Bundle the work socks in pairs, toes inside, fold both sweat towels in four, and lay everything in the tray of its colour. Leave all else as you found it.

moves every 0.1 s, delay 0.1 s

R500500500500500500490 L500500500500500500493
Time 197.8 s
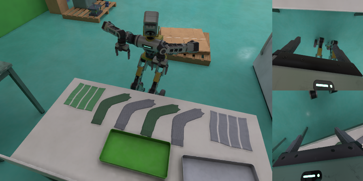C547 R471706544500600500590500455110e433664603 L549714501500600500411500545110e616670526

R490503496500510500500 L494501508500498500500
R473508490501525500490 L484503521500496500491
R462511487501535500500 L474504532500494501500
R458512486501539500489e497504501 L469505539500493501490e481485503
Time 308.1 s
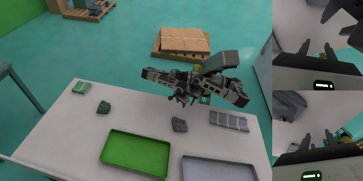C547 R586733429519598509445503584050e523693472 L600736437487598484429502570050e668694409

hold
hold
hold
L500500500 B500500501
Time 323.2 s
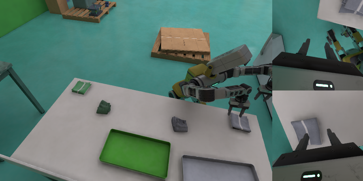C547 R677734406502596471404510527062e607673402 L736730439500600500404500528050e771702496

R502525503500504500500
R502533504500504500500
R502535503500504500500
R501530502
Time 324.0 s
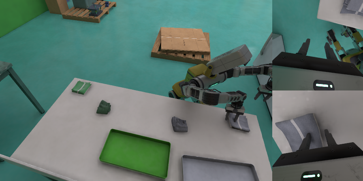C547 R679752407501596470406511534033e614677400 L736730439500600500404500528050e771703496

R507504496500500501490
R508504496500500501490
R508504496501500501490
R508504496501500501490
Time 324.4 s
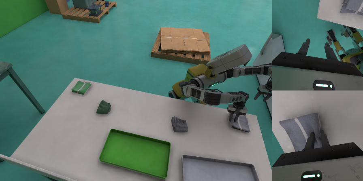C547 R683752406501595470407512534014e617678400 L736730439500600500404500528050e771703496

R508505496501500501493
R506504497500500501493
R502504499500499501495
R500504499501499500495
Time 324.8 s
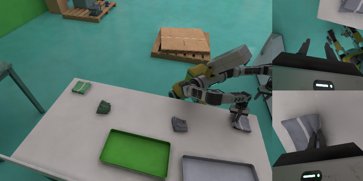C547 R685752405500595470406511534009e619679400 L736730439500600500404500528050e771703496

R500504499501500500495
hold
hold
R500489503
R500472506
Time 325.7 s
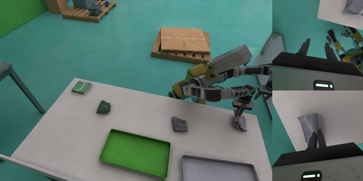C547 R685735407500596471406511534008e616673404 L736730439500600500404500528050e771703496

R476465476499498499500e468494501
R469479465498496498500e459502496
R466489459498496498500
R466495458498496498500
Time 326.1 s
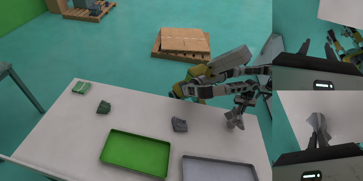C547 R675719398503595470406513531008e602670404 L736730439500600500404500528050e771703496

R466497458498496498500
R465497457498497498500
R465497457498497498500
R466497457498496498500
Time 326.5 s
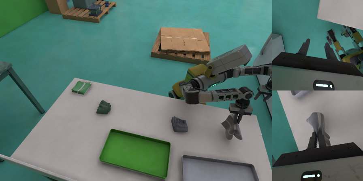C547 R660717379508594468405516525008e585678401 L736730439500600500404500528050e771703496

R466496458497496498500e472514502
R465496458497497498500
R465496458498497498500
R466497457498496498500
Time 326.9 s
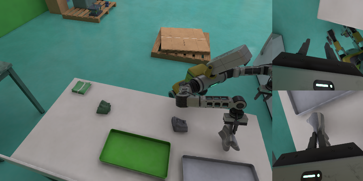C547 R645715360513593466404520520008e573685401 L736730439500600500404500528050e771703496

R466496457498496498500
R465496458498497498500
R466497458497497497500
R467497458497496498500e498505499
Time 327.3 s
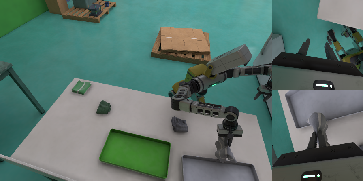C547 R630714341517592465404523515008e567691400 L736730439500600500404500528050e771703496

R469496462498496498500e503501498
R474496468498497498500
R485498482
R496499494
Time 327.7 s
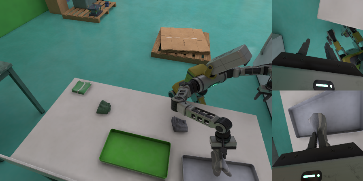C547 R617713324522591464404527509008e568692399 L736730439500600500404500528050e771703496

hold
hold
hold
hold
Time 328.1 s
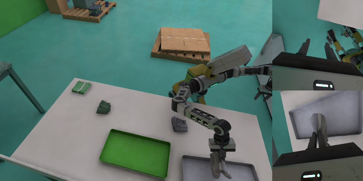C547 R616713323522590463404527509008e569692399 L736730439500600500404500528050e771703496

hold
hold
hold
hold
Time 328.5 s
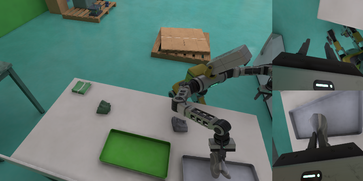C547 R616713323522590463404527509008e569692399 L736730439500600500404500528050e771703496

hold
hold
hold
hold
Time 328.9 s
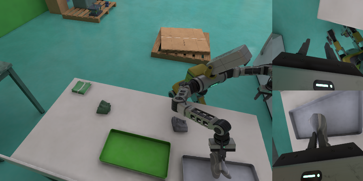C547 R616713323522590463404527509008e569692399 L736730439500600500404500528050e771703496

hold
hold
hold
hold
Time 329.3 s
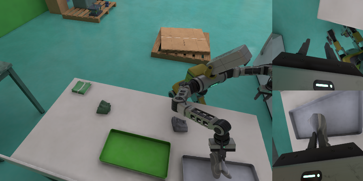C547 R616713323522590463404527509008e569692399 L736730439500600500404500528050e771703496

hold
hold
R501509491499499498500
R501518482499498496500
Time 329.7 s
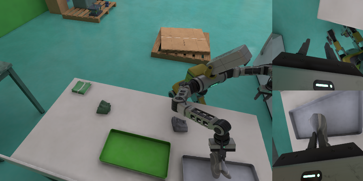C547 R616713323522590463404527509008e569692399 L736730439500600500404500528050e771703496

R498526476499498493500
R493529475498498492500
R479531483500499494500
R467529494502499498500
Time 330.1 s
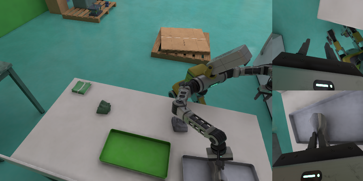C547 R615723313530588463407535506008e570698396 L736730439500600500404500528050e771703496

R459528502503500503500
R459529505505501507500
R464531506506501511500
R471532505506501513500
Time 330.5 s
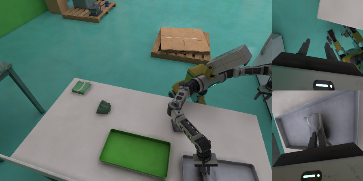C547 R599736312527590467405531508008e563704397 L736730439500600500404500528050e771703496

R479528503506501513500
R486522502505502512519
R493512501
R498503501501500503540
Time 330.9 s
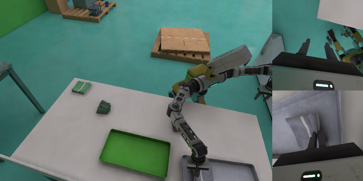C547 R589748314510596474402513512015e564706397 L736730439500600500404500528050e771703496

R500499500
R501498500
hold
R500499500
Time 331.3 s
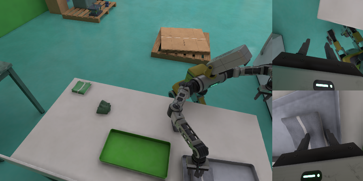C547 R588749314507597475401510512055e565706396 L736730439500600500404500528050e771703496

hold
hold
R501481504 L501501497500486500509
R503463511e498484506 L502502494500471500519e498490502
R511458524501500500500 L503502493500465500500e497488502
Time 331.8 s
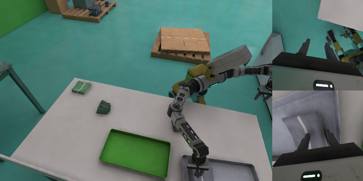C547 R588745314507597475401510512055e565705396 L737730438500600500402500520056e771703496

R520465535502500501500 L503501493500465500510e498492500
R529479543504500501500 L503502493500466500500
R534491549507500501500 L503501493500466500511
R536499551507500502500 L502502493500466500500
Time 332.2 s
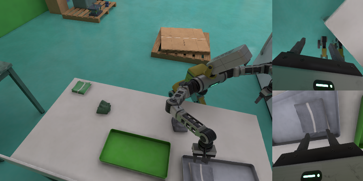C547 R596730329506597477401509512055e560699401 L738731435500600500405500467079e770699496

R538501551506500501500 L502502493500466500510
R538501551506500501500 L503502493500465500500e498496498
R538501551507500501500 L503501492499465500510e497493499
R538502551507499501500e507490499 L503501492499466500500
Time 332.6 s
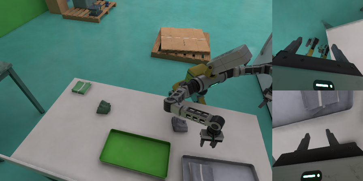C547 R612730351504599486401505513055e558698403 L739732432500600501435500424100e769698494

R538502551506499501500 L502502493500468500500
R538501551506500501500 L501501496500480500500
R537501549506500501500
R533501544506500501500
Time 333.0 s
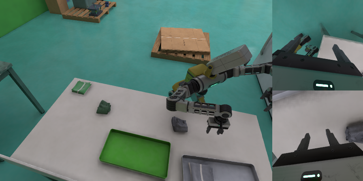C547 R628730373501600494401502513055e562694402 L740732429500600500473500404110e768696493

R526502536505500500500e516487497
R515501521e510492499
R506500507502500500500
L500500500
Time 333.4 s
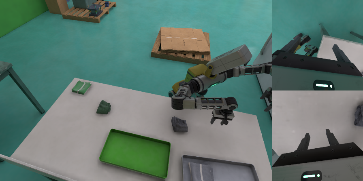C547 R638731388500600499401500513055e568689401 L740732430500600500473500404110e768696493

hold
hold
B500500496
B500500490
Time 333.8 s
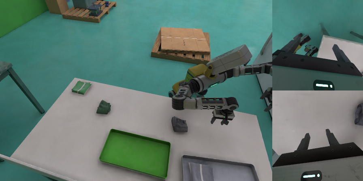C547 R639731388500600500401500513055e569689400 L740732429500600500473500404110e768696493

B500500484
B500500477
R499500500 B500500470
B500500463
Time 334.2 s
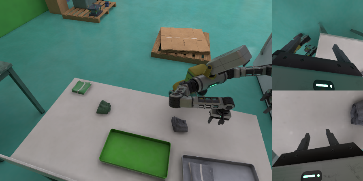C547 R632731389500600500402500519055e565689404 L736732424500600500467500406110e768696488

B500500458
L499500499 B500500452
B500500447
B500500441
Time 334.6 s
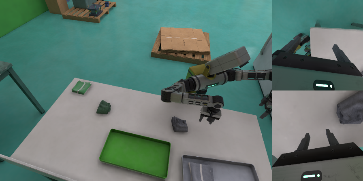C547 R618731392500600500405500532055e553689415 L725732412500600500455500411110e766696472

B500500437
B500500432
B500500429
R499500500 B500500425
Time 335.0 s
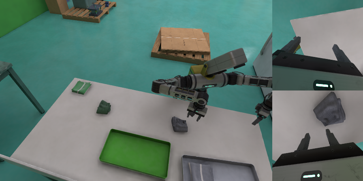C547 R598731399500600500413500550055e540689434 L707732398500600500438500422110e759696449

B500500422
B500500420
B500500419
B500500418
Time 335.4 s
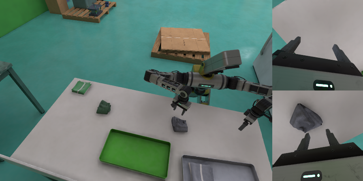C547 R576731413500600500428500569055e528689461 L682732386500600500421500439110e745696423

B500500417
B500500417
B500500417
B500500418
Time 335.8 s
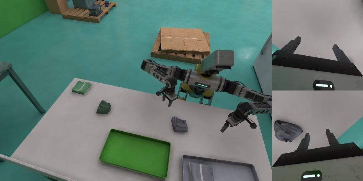C547 R557731434500600500448500585055e523689492 L653732380500600500408500461110e723696401

B500500420
B500500423
B500500425
B500500428
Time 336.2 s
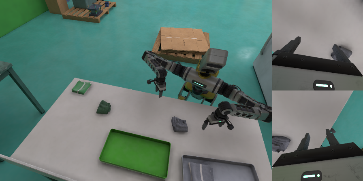C547 R545731457500600500470500595055e526689522 L625732382500600500401500484110e698696384

B500500432
R501500500 B500500437
B500500441
B500500446
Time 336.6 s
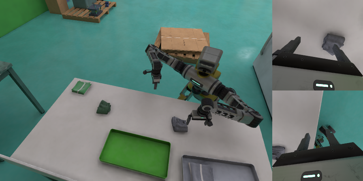C547 R539731478500600500490500599055e534689546 L602732388500600500400500505110e673696376

B500500451
B500500457
B500500464
R500500499 B500500470
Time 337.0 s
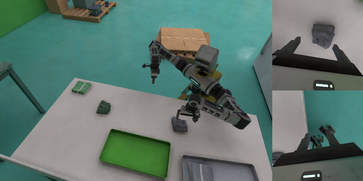C547 R538731494500600500504500600055e543689563 L587732396500600500402500519110e654696373

L501500499 B500500476
B500500483
B500500490
hold
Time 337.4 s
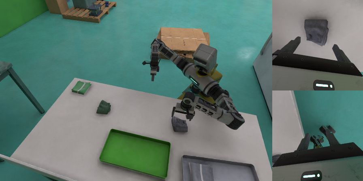C547 R538731500500600500511500599055e548689570 L581732400500600500403500525110e645696373

hold
L500503499500499500500
L501517495500495500500
L501533491500491500500
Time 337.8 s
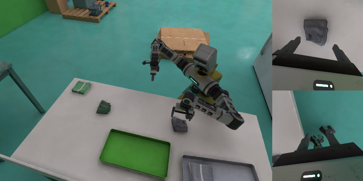C547 R538731501500600500511500599055e548689570 L580733399500600500403500524110e645696372

L501541490500490500500
L501541493500491500500
L501533496500494500500
L501523498500498500465
